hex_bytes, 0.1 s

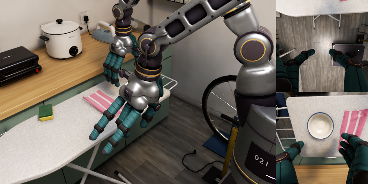R -84 718 1246, -1 100 0, -72 0 -70, 155, tips 0 -93 232, 37 91 235, 0 90 235, -37 90 235. L -23 643 721, -18 98 4, 72 10 69, 59, tips 0 45 232, 37 -164 206, 0 -42 235, -37 -165 206. Camera 1709, -1 56 83, 100 2 0

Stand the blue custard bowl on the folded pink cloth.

8847F08278008008004568008218018007E68018007E38008007E3800800800800800800800B4F800800800800800800800800800800800800
